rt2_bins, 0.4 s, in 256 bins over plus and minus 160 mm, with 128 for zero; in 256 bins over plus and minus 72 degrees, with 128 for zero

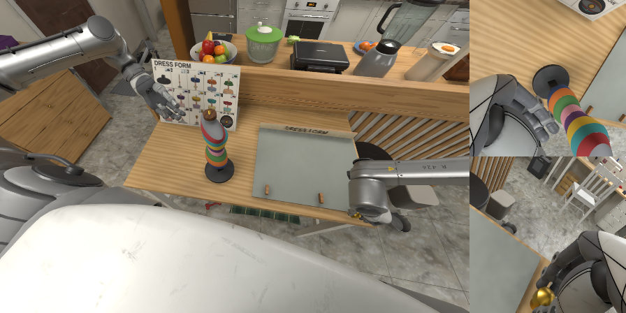R 370 -371 50, 0 0 -100, 15 -99 0, 20, tips 15 31 135, 25 68 136, 6 68 137, -11 44 71. L 431 314 300, -35 -93 -10, -7 -8 99, 27, tips 14 -24 135, 25 -68 137, 7 -66 137, -11 -43 72. Base. Camera 119 22 656, 49 16 -86, 31 -95 0

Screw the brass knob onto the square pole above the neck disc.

0 142 136 142 128 128 128 241 128 128 128 128 128 128 128 128 128 128 128 128 128 128 128 128 128 128 189 128 128 128 128 128 128 128 128 128 128 128 128 128 128 128
